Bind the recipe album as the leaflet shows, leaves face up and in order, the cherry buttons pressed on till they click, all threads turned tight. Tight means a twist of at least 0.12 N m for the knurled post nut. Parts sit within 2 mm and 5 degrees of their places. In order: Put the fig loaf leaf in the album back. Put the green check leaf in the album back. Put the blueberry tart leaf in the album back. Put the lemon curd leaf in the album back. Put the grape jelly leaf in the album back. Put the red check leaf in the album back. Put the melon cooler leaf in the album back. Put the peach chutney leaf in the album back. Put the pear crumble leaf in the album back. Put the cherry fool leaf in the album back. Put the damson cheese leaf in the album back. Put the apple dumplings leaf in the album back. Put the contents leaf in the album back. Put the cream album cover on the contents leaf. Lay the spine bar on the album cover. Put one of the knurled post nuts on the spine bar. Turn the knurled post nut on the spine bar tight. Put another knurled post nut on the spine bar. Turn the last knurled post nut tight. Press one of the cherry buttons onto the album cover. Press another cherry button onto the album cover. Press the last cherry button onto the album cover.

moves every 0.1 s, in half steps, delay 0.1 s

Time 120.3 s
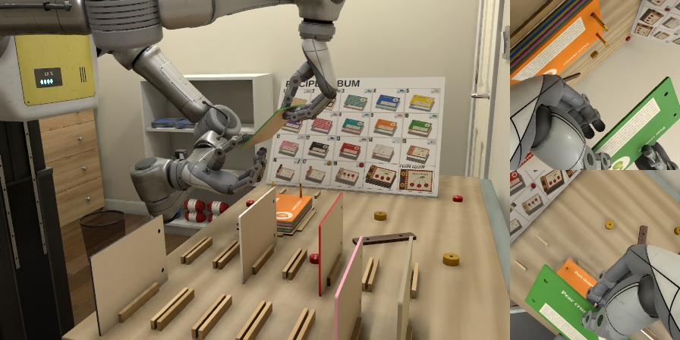C514 R513527473434570526569571486000t517542634i525557635m507555635r489552631e449482422 L494544471566429474430430513027t515471634i525428636m506428636r489427632e469549560

Rt500515495 L497498497
Rt500515495
R498498499t500515494r500499499 L498498499
Rt500515494
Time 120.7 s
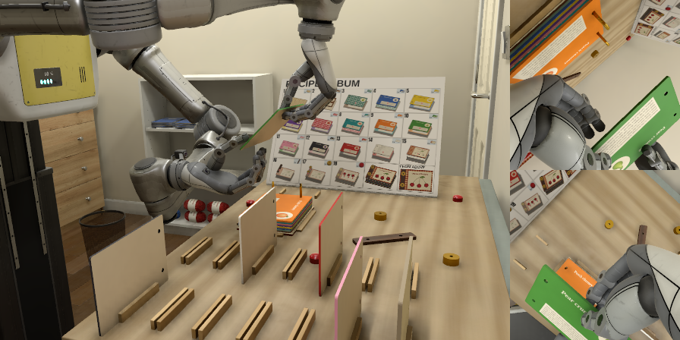C514 R513527473434570526569571486000t517542634i525557635m507555635r489552631e449482422 L494544470566429474430430513027t515471634i525428636m506428636r489427632e469549560

Rt500515494
Rt500515495 L496496501t501496500i500504500m500504500r500504500
Rt500515495 L494494500496502501500t501494500i500506500m500506500r500505500
Rt500515495r500499500 L493492498495502504500t501494500i500506500m500506500r500506500
Rt500515494m499494497 Lt501495500i500506500m500506500r500506500
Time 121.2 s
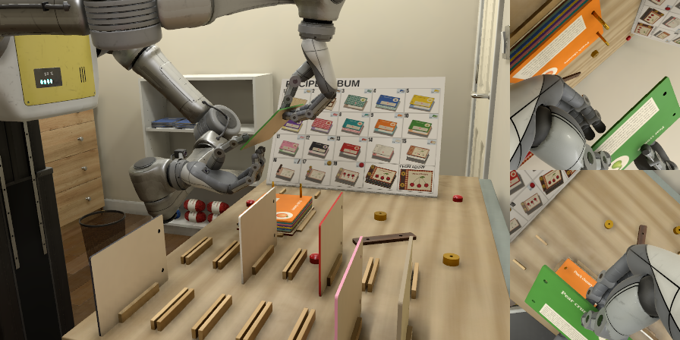C514 R513527473434570526569571486000t517542634i525557635m507555635r489552631e449482422 L494544470566429475430430514021t516468634i525431636m506431636r489431632e469549560

Rt500515494 Lt501496500i500506500m500506500r500506500
Rt500515494r500498499 Lt501496500i500506500m500506500r500506500
Rt500515495 Lt501496500i500507499m500506499r500506500
Rt500515495 Lt501496500i500507499m500506499r500506500
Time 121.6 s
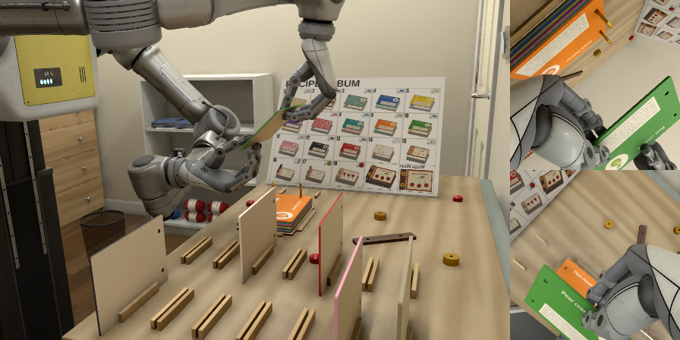C514 R513527473434570526569571486000t517542634i525557635m507555635r489553631e449482422 L493543470567430475431429515007t516462634i525439636m506439636r489438632e469549560

Rt500515495 Lt501496500m500505500r500505500
Rt500515494 Lt500497499i499502499m500500499r500505500
Rt499515494 Lt501490497i498505498m500500499
Rt499515494 Lt502484494i498508496m500502498
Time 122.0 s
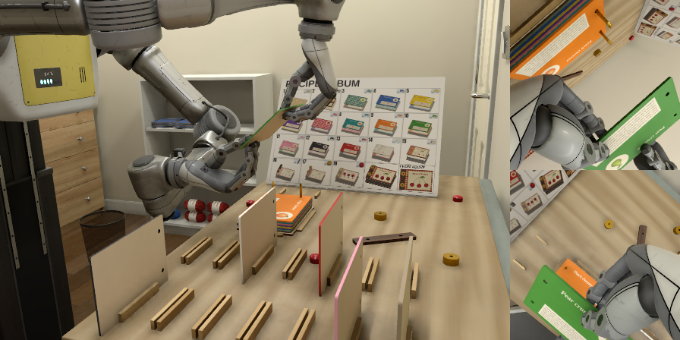C514 R513527473434570526569571486000t517542634i525557635m507555635r488552631e449482422 L493543470567430475431429515001t517460635i526443636m506444635r489444632e469549560

Rt499515495 Lt501484494i498510496
Rt499515495 Lt501484494i498511496m500504499r500504498
Rt499515495 Lt501485495
Rt500508497i499496498m499497498r500499500 Lt501485494
